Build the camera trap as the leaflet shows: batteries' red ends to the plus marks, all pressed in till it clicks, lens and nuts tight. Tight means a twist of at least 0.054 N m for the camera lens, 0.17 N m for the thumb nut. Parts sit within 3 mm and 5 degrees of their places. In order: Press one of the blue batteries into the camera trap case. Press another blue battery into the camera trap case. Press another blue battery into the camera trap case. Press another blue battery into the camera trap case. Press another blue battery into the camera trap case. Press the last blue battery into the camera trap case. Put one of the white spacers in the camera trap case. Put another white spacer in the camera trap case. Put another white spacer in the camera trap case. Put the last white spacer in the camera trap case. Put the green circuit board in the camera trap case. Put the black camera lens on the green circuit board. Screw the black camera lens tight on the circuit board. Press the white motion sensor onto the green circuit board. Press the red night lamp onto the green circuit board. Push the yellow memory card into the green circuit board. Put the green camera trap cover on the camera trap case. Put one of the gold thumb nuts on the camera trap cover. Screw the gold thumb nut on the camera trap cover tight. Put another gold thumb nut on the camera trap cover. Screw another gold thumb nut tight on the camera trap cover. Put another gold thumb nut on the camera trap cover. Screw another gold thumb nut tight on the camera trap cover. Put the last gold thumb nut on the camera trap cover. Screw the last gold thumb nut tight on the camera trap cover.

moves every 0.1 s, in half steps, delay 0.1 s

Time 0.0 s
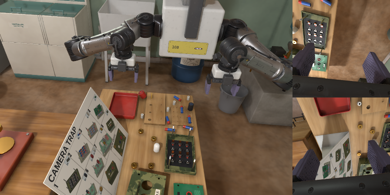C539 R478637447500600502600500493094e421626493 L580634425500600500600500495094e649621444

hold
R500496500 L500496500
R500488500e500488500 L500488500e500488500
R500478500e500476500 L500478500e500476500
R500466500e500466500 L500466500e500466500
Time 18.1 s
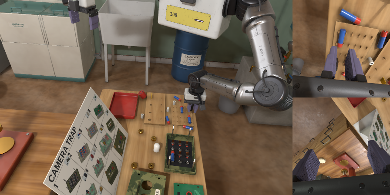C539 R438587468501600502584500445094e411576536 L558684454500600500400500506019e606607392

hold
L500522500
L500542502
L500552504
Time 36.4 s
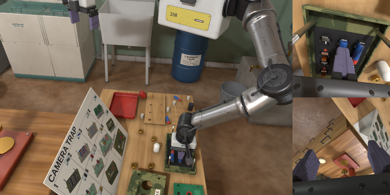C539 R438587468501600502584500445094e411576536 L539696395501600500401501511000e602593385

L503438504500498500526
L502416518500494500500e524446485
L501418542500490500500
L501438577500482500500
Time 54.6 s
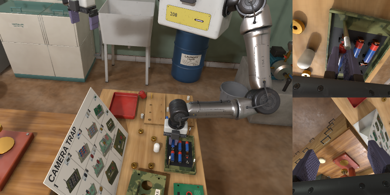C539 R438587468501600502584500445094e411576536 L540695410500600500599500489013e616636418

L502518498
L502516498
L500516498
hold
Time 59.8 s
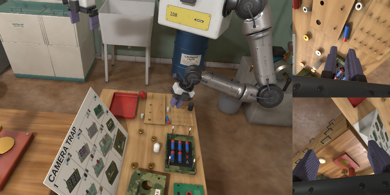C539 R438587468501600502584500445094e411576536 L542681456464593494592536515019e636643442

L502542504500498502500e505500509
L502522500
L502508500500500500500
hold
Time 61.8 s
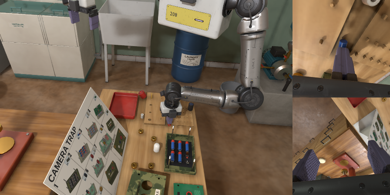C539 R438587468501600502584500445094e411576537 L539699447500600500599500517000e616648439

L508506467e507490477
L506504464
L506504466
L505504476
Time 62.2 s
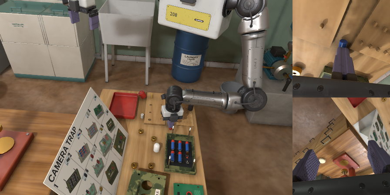C539 R438587468501600502584500445094e411576536 L539699441500600500599500517000e617646435

L504504486
L503504490
L503502494500500500522
L502490496
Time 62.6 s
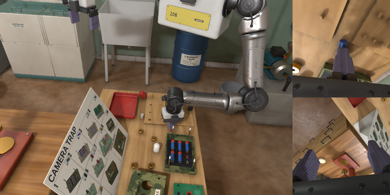C539 R438587468501600502584500445094e411576536 L540699439500600500599500516000e618645434

L500472498
L498452502
L498442504
L500452502
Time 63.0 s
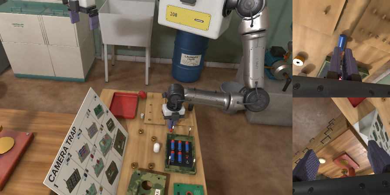C539 R438587468501600502584500445094e411576536 L540691440500600500599500516017e618645433

L500470500
L500488500
hold
hold
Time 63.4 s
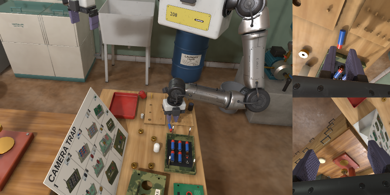C539 R438587468501600502584500445094e411576536 L540687440500600500599500517022e618644432

hold
L500528500
L502554502
L502560502e501504508
L500548502
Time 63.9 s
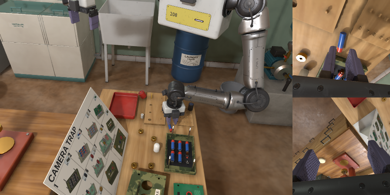C539 R438587468501600502584500445094e411576536 L540694440500600500599500517022e618645434

L498536498
L500528502
L500516502
hold
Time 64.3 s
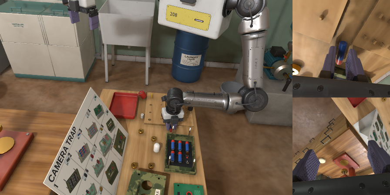C539 R438587468501600502584500445094e411576536 L540701440500600500599500516022e617646435

hold
L500498500500500500487
hold
hold
hold
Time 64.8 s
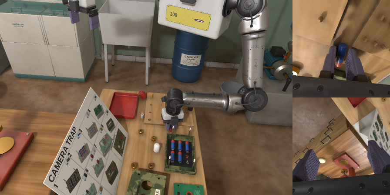C539 R438587468501600502584500445094e411576536 L540701440500600500599500516022e617646435

hold
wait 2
L500500498500500500496
L500500498500500500504
hold
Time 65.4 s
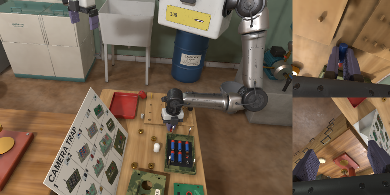C539 R438587468501600502584500445094e411576536 L540701440500600500599500516013e617646435

hold
L502470502
L502438502500502500500
L502416498500506500500
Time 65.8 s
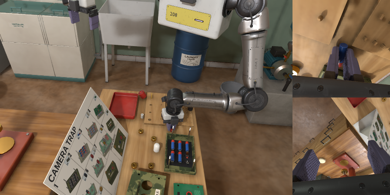C539 R438587468501600502584500445094e411576536 L540697440500600500599500516013e618645434

L501414492500514500500e498484468
L501428488500526500500e497478459
L504448482500538500500e499474456
L509464477500554500500e504468450
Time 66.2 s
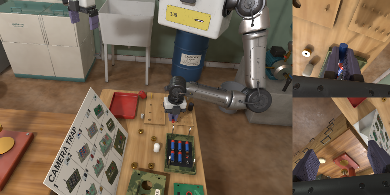C539 R438587468501600502583500445094e411576536 L540682438499600500600501503013e618641427

L514472467500570500500
L515480458500586500500
L516488452500596500500
L516494450500602500500
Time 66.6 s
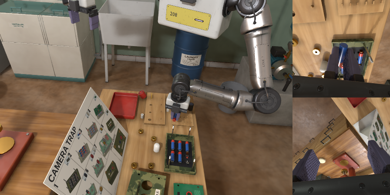C539 R438587468501600502584500445094e411576537 L543676429499600500588501452013e620632415

L516496450500606500500
L514498449500606500500
L512500449500604498500
L512500451500604498500
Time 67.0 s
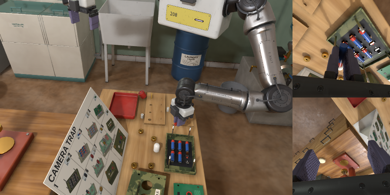C539 R438587468501600502584500445094e411576536 L544676417500600500532501405013e623621404

L514500451500606500500
L518502454500606500500e510448465
L518502454500606500500
L516502454500606500500
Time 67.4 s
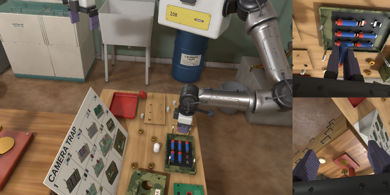C539 R438587468501600502584500445094e411576537 L544676407501600500460500408013e624611397

L516502454500606500500
L518508454500604500500
L518516454500600500500
L515522459500584500500
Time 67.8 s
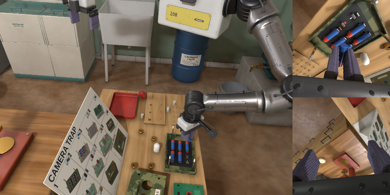C539 R438587468501600502584500445094e411576537 L546678399501600500409501459013e626604393

L510528469500566500500
L507538477500550500500
L506548483500540500500
L503552490500524500500
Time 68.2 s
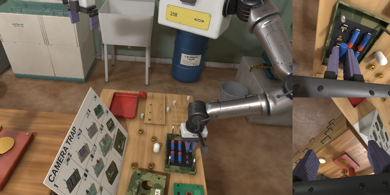C539 R438587468501600502584500445094e411576537 L547684394501600500400501503013e625604393

L502548496500512502500
L500536500
L498520500500500500500
hold
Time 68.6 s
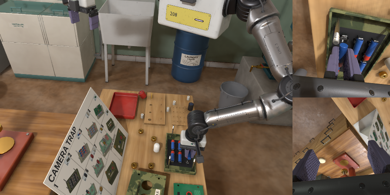C539 R438587468501600502584500445094e411576537 L548693394500600500401500511013e623607394

L498502498
hold
L502500500
hold
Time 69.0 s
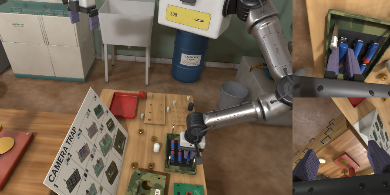C539 R438587468501600502584500445094e411576537 L547694394500600500401500511013e622607394

hold
L500512498
L500522498
L500526500
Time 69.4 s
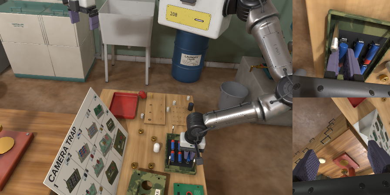C539 R438587468501600502584500445094e411576537 L548696393501600500401501511013e622608395

L498520502
L498516500
L500514500
L500512500
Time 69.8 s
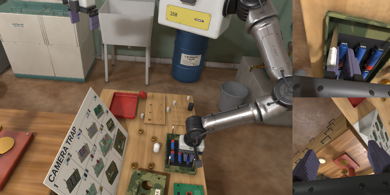C539 R438587468501600502584500445094e411576537 L547698394500600500401500511013e621610395

hold
hold
L500508500500500500515
L500504500500500500506
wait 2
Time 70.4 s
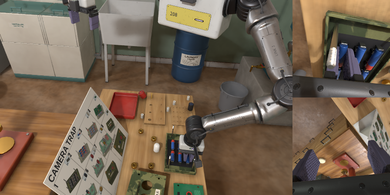C539 R438588468501600502584500445094e411576537 L548698394501600500401501511021e621609395

hold
hold
hold
hold
L498488502
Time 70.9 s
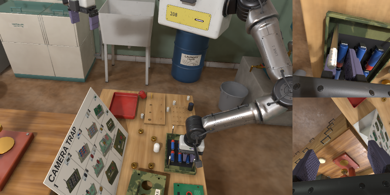C539 R438587468501600502584500445094e411576537 L547698394500600500401500511019e621610395

L498476502500502500481
L498476502
L502490500500500500500
hold
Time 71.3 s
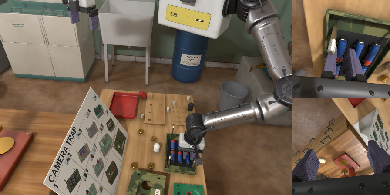C539 R438587468501600502584500445094e411576537 L547695394500600500401500512013e622608395

hold
hold
hold
L498506500
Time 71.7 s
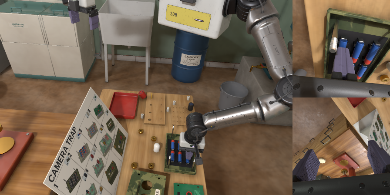C539 R438587468501600502584500445094e411576537 L547695394500600500401500511000e622608395

L498514500
L498518500
L500514500
L502510500
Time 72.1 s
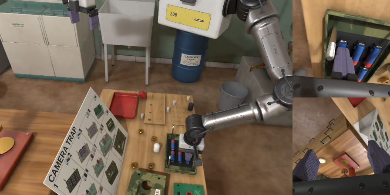C539 R438587468501600502584500445094e411576537 L547697394500600500401500511000e621609395

hold
L502502500
L502496502
L500494502e499492494
hold
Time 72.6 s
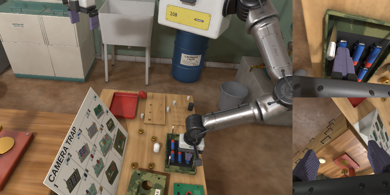C539 R438587468501600502584500445094e411576536 L547697394501600500401501511000e621608395

hold
hold
hold
hold
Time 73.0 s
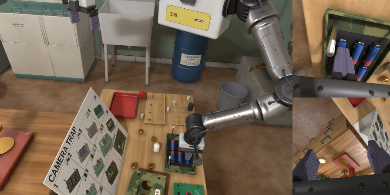C539 R438587468501600502584500445094e411576536 L547696394500600500401500511000e621608394

L502470502
L499440506500502500528
L488418513500512500500
L472418529500524500500
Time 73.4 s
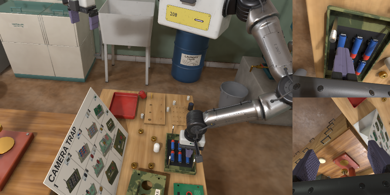C539 R438587468501600502584500445094e411576536 L547688395500600500401500512000e623604392

L448436560500544500500
L431462586500560500500
L422488599500570500500
L422498599500570500500
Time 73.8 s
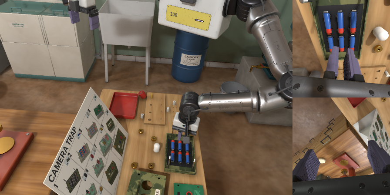C539 R438587468501600502584500445094e411576536 L536677410500600499410500545023e612603390

L424504600500572498500
L422504599500572498500
L419502601502570500500
L419498603502570500500
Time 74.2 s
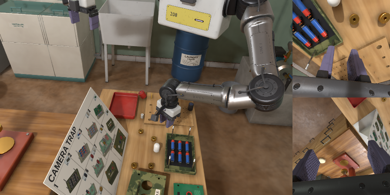C539 R438587468501600502584500445094e411576536 L522678431501600499444501583028e590607393

L421498601500572500500
L424500600500572500500
L429508588500564500500
L441518573502552500500
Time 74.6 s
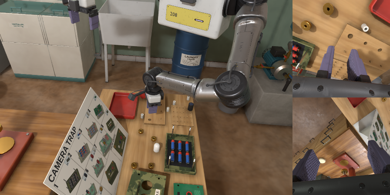C539 R438587468501600502584500445094e411576536 L508678453501600499491501600028e566609401

L462530546502532502500
L485536520500514502500
L500526504
hold
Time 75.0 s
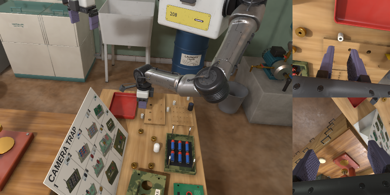C539 R438587468501600502584500445094e411576536 L502684461500600499511501599028e559611406

hold
hold
L498528498
L497554496
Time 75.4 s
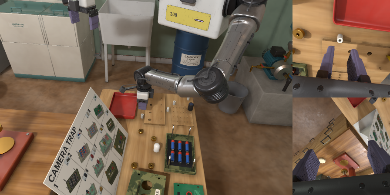C539 R438587468501600502584500445094e411576536 L502684461500600499511501599028e560611406

L498562498
L500548500
L500538500
L500528500
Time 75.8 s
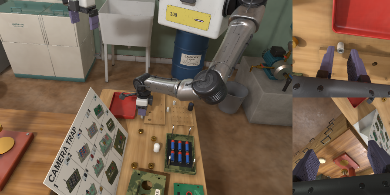C539 R438587468501600502584500445094e411576536 L501696461500600499511501599028e560617411

L500516500
L500506498
hold
L500500500500500500480
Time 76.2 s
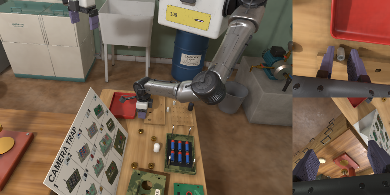C539 R438587468501600502584500445094e411576536 L501699460500600499511501599028e560618411

hold
L500498498
hold
hold
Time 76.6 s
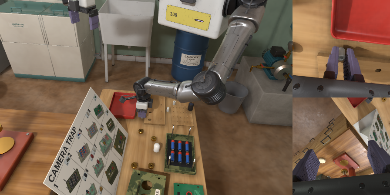C539 R438587468501600502584500445094e411576536 L501698460500600499511501599013e560618411

hold
L500500502500500500495
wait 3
L502474496
L511450489
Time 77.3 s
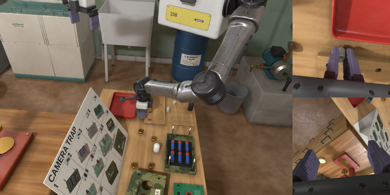C539 R438587468501600502584500445094e411576536 L502698460500600499511501599013e560618411

L537438462
L566446437
L584446421
L584446419
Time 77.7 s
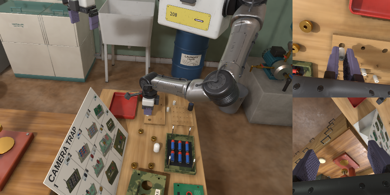C539 R438587468501600502584500445094e411576536 L513685450499600499511501599013e572608398

L584448423
L583452425
L583456427
L577462433
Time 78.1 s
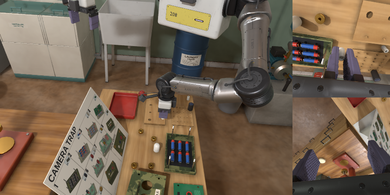C539 R438587468501600502584500445094e411576537 L529675434499600499511501599013e591597387

L552484454
L529506477
L509518493
L502516498
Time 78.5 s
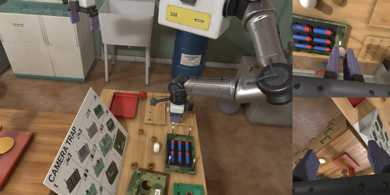C539 R438587468501600502584500445094e411576536 L537674428500600499511501599013e600594385

hold
L500504500
hold
hold
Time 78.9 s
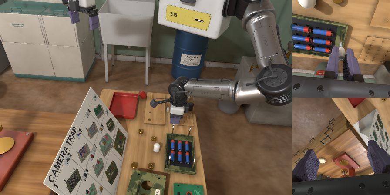C539 R438587468501600502584500445094e411576536 L537675428500600499511501599013e600594386

hold
L500506500
L500512500
L500516500
L500512498
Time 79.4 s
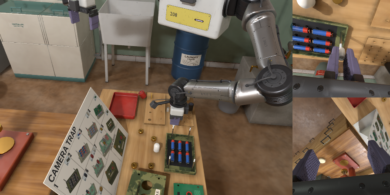C539 R438587468501600502584500445094e411576536 L537677427500600499511501599013e600595386

L500510498
L500510500
hold
hold
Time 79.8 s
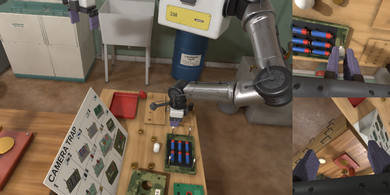C539 R438587468501600502584500445094e411576536 L537679427500600499511501599013e600596386

L500500500
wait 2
L500522502
L502544502
L503558504
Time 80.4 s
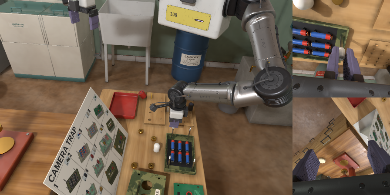C539 R438587468501600502584500445094e411576536 L537683427500600499511501599013e599599387

L502556502
L502554502
L502550502
L502536502
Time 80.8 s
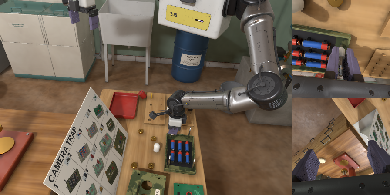C539 R438587468501600502584500445094e411576536 L537694428500600499511501599013e598605390

L502518500
L502506500
L502502500500500500514
L502500500500500498507
